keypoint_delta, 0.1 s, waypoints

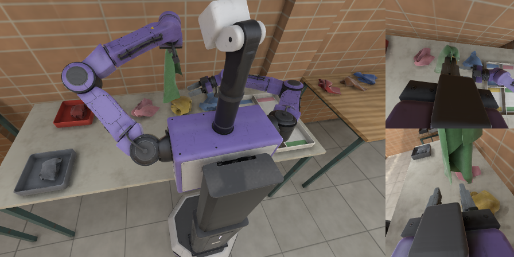R 6 638 827, -91 39 -12, -13 0 99, 46. L -89 389 812, -8 71 70, 99 0 11, 3. Base. Camera 1667, 2 76 65, 100 -3 0

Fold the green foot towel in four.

R482513511504491487496491476 L500500500497499500505499501 B500500500
